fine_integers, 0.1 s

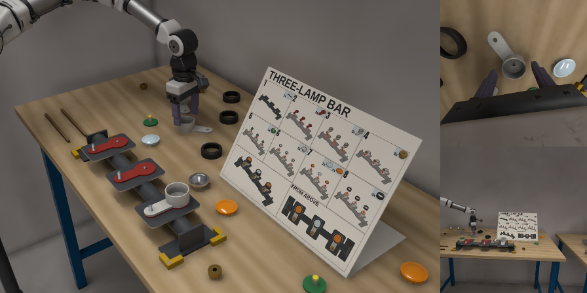R 702 -230 44, -1 0 -100, -95 -31 1, 72. Base. Camera 67 -1261 711, 50 68 -54, 80 -60 -1
70249,-23046,4411,25399,-18360,-68,7196,0,0,0

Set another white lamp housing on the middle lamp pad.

70277,-22941,2730,25394,-18356,-48,7196,10,-19,0
